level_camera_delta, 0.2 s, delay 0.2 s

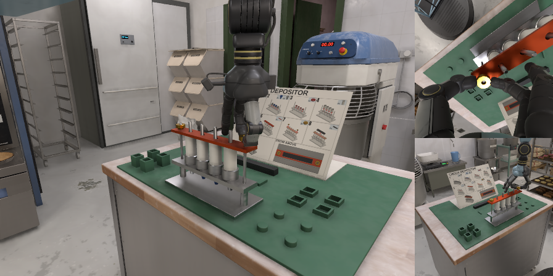R 87 182 595, 0 100 6, -12 -6 99, 24, tips 0 -25 157, 30 95 176, 0 22 160, -30 99 175. Camera 1277, -1 28 96, 100 2 0

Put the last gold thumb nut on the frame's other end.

R500506500500500500485t500506498i500500500m500490495r500500500
